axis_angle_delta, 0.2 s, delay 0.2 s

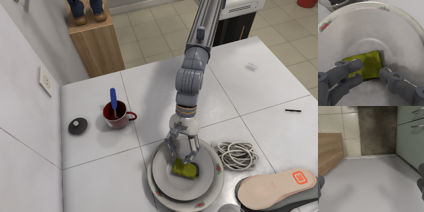R 668 46 257, 0 0 -100, 0 100 0, 126, tips 0 -75 146, 12 74 147, -12 74 147. L 500 847 65, 26 49 -83, 69 -70 -20, 21, tips 0 20 145, 12 -19 147, -12 -19 147. Camera 599 1068 696, -12 -56 -82, -96 29 -6

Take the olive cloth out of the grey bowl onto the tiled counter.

right position: 0.0 0.0 0.0; rotation: -0.93 -0.38 0.03 0.1
left position: 0.3 0.4 -2.8; rotation: -0.34 -0.54 -0.77 0.7; gripper: 2.2; thumb: 0.0 0.0 0.1; index: 0.0 0.0 0.1; middle: 0.0 0.0 0.1
